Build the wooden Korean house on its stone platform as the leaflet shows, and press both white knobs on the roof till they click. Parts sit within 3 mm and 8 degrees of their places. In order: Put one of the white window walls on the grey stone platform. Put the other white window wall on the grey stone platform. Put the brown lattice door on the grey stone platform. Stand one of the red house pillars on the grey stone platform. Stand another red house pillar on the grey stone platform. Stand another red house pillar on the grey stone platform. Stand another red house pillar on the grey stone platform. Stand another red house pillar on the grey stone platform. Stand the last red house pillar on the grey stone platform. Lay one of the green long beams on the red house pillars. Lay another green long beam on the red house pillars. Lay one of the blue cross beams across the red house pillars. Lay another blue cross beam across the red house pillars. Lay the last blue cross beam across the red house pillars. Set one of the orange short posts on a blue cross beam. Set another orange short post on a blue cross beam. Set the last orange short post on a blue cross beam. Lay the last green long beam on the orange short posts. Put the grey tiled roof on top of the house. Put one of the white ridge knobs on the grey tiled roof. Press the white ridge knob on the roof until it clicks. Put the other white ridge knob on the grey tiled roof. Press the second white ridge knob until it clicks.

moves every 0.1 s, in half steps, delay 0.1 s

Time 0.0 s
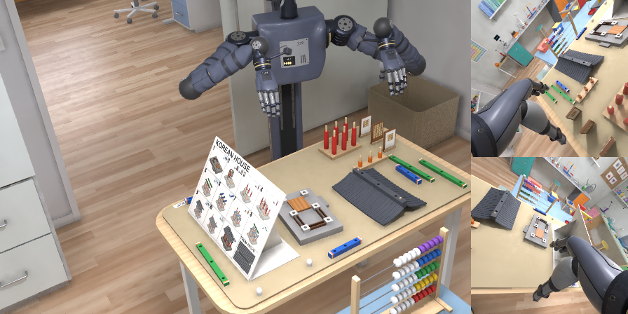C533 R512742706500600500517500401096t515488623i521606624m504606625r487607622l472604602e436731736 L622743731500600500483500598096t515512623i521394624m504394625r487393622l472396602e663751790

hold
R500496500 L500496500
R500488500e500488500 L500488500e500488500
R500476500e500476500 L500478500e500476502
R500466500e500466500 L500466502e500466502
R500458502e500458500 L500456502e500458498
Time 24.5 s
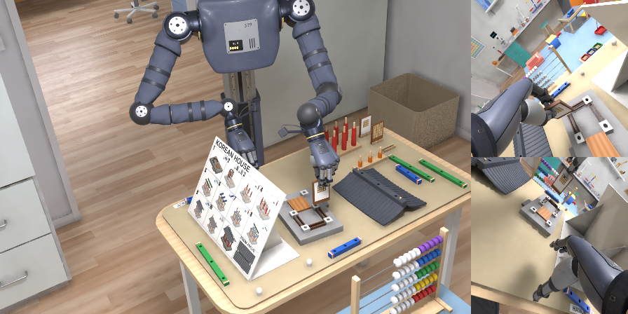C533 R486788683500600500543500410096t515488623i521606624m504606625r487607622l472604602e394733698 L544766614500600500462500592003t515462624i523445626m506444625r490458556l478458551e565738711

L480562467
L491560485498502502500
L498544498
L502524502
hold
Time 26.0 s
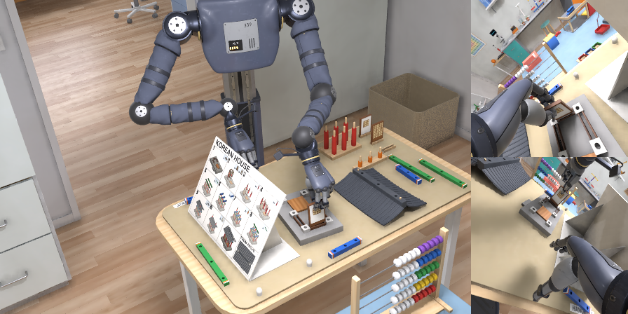C533 R486788683500600500543500410096t515488623i521606624m504606625r487607622l472604602e394733698 L540781607499600497459502591002t515463624i524445626m505444625r490457556l478458551e559736707

hold
hold
L506510504
Lt502484494i497511495m500506497
hold
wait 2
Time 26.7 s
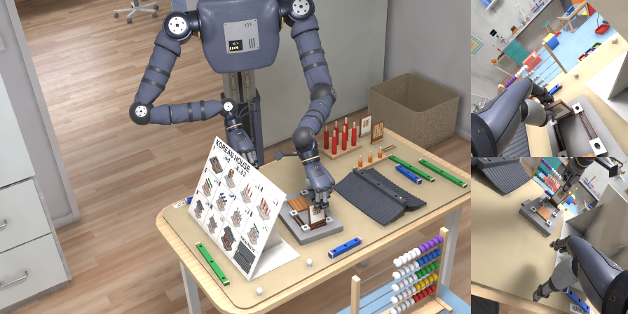C533 R486788683500600500543500410096t515488623i521606624m504606625r487607622l472604602e394733698 L540781607499600497459502591002t515463624i523445625m506444625r490457556l478458551e559736707

L504510502
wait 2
L502506502
L502502502
L502498502500500502500
L502496502500500504500
L500496502498502506500
L500496500498502506500
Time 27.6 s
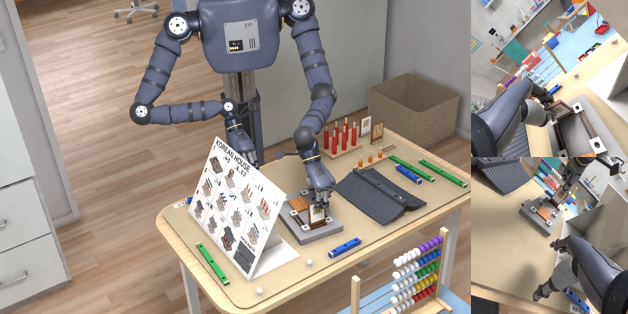C533 R486788683500600500543500410096t515488623i521606624m504606625r487607622l472604602e394733698 L540781608497600497459501591003t515463624i523445625m506444625r490457556l478458551e559737708

L502498500498502506500
L502498500498502504500
L504500500498500504500
hold
hold
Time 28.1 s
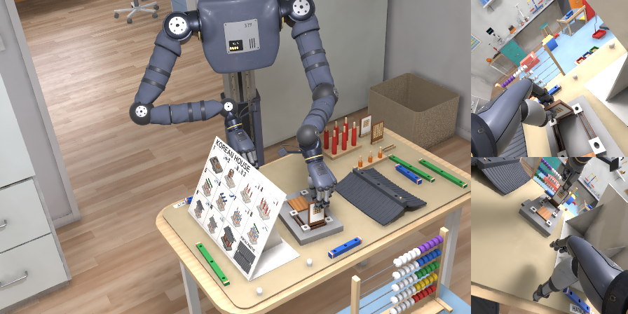C533 R486788683500600500543500410096t515488623i521606624m504606625r487607622l472604602e394733698 L541780608493600495460502592003t515463624i523445625m506444625r490457556l478458551e561737709

Lt501484495m500505498
hold
hold
hold
hold
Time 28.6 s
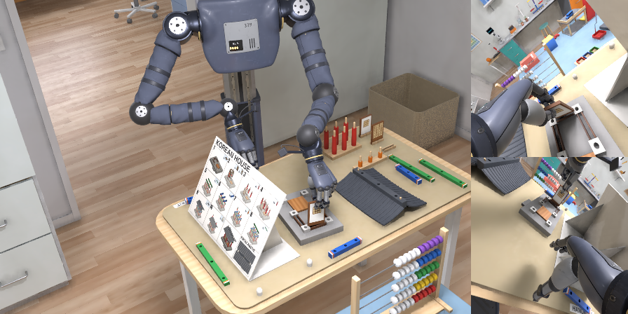C533 R486788683500600500543500410096t515488623i521606624m504606625r487607622l472604602e394733698 L540780608493600495460502592003t514463625i523446625m506444625r490457556l478458551e561737709

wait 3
L500498500500500498500
L498498500502498496500
L498498500504494496500
L500498500504494494500t503484495m500507497
L500498500504494494500
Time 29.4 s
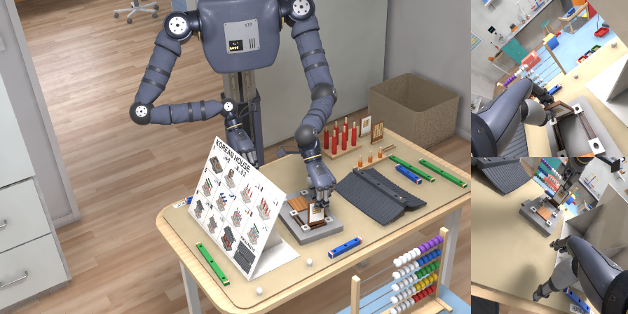C533 R486788683500600500543500410096t515488623i521606624m504606625r487607622l472604602e394733698 L540780608495600497458501591003t514463625i523446625m506444625r490457556l478458551e560737708

L498498500504494494500
L498498500502494496500
L498500500502496498500
hold
hold
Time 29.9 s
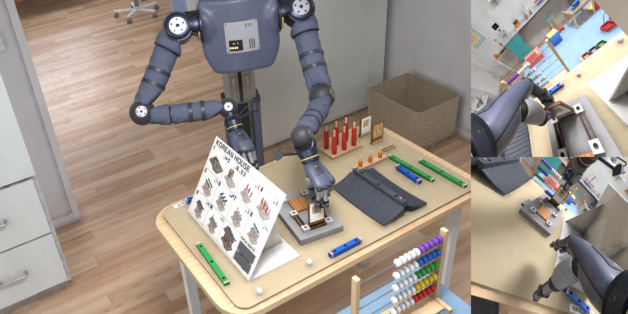C533 R486788683500600500543500410096t515488623i521606624m504606625r487607622l472604602e394733698 L540780608499600500454500589003t514463625i523446625m507444625r490457556l478458551e557736706

hold
hold
L502498500
hold
hold
Lt504484494
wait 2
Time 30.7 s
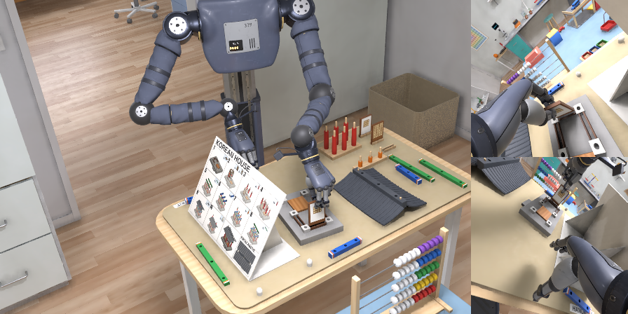C533 R486788683500600500543500410096t515488623i521606624m504606625r487607622l472604602e394733698 L540780608499600500454500589003t514463625i523446625m507444625r490457556l478458551e557736706

hold
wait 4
L500502500500502498500
L500504500
L502506500500502500500
L500506500
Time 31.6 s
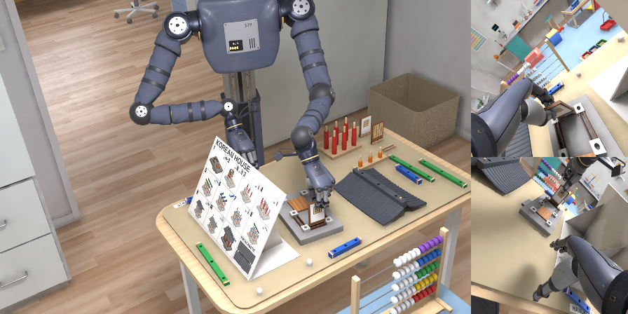C533 R486788683500600500543500410096t515488623i521606624m504606625r487607622l472604602e394733698 L540780608500600500455500589003t515463625i523446625m507444625r490457556l478458551e557736706

L502508502
L500508500
L500510500
L500512500
L500514502
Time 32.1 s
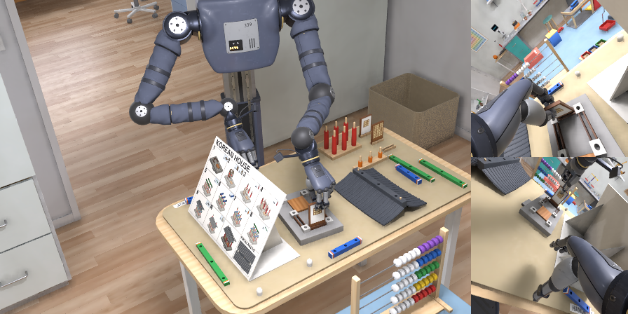C533 R486788683500600500543500410096t515488623i521606624m504606625r487607622l472604602e394733698 L540782608500600499455501589003t514463624i523446625m507444625r490457556l478458551e557736706

L500516502
hold
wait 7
L502512502
L502508502
L500504502
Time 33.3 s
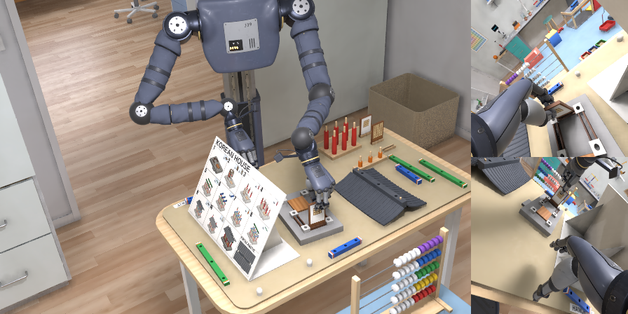C533 R486788683500600500543500410096t515488623i521606624m504606625r487607622l472604602e394733698 L540782608499600499455501589003t514463625i523446625m507444625r490457556l478458551e557736706

L500500502
L502496502
L502494502
hold
L500500502t504483494i499509496m499507496
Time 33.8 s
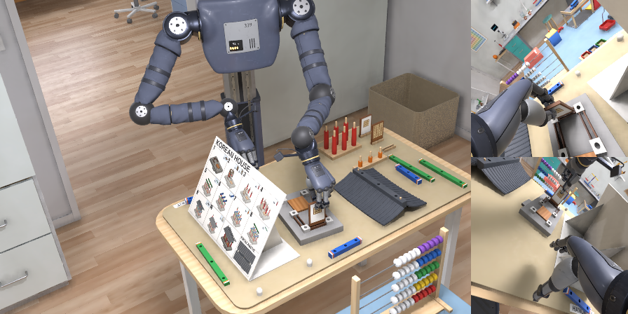C533 R486788683500600500543500410096t515488623i521606624m504606625r487607622l472604602e394733698 L540781608499600500455500589003t514463625i523446625m507444625r490457556l478458551e558736707

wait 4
L500500500
hold
hold
hold
L500502500
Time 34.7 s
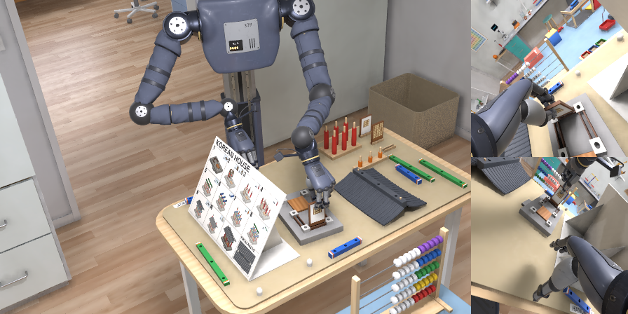C533 R486788683500600500543500410096t515488623i521606624m504606625r487607622l472604602e394733698 L541781608499600500455500589003t515463625i524446625m506444625r490457556l478458551e558736707

hold
L500504500
L500506500
L500506500
hold
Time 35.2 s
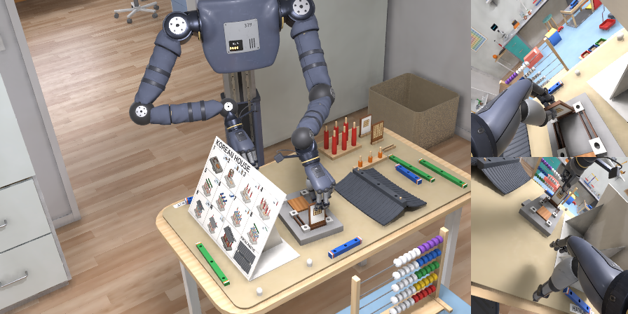C533 R486788683500600500543500410096t515488623i521606624m504606625r487607622l472604602e394733698 L541782608499600500455500589003t515463625i524446625m506444625r490457556l478458551e557736707

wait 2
L500502500
L500504500
L500506500
L500508500
L500506500
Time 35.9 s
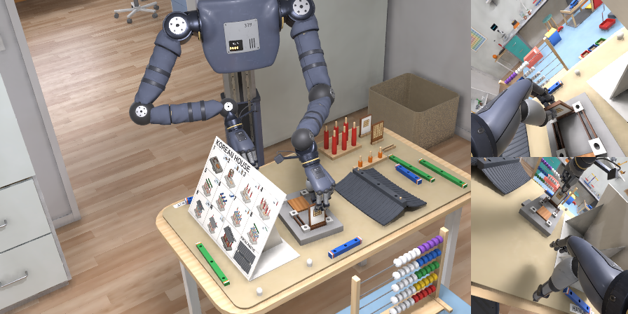C533 R486788683500600500543500410096t515488623i521606624m504606625r487607622l472604602e394733698 L541783608499600500455500589003t515463625i524446625m506444625r490457556l478458551e557736707

hold
L500500500
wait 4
Lm499506497
hold
hold
L500502500
Lt503487496i498507498m500504498
Lt501496499i499502499m500502499
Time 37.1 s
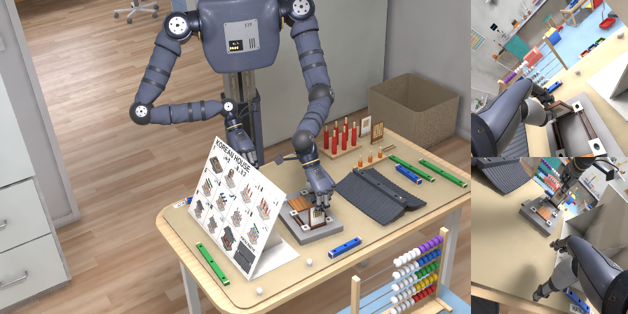C533 R486788683500600500543500410096t515488623i521606624m504606625r487607622l472604602e394733698 L541784608499600500455500589003t515463625i524446625m505444625r490457556l478458551e557736707

L498502500t500501500i500499500m500499500
Lt500502500i500498500m500498500
Lt500503500i500497500m500497500
L500502500t501504500i500496500m500496500
Lt501507500i500491500m500493500r500502504l500502503
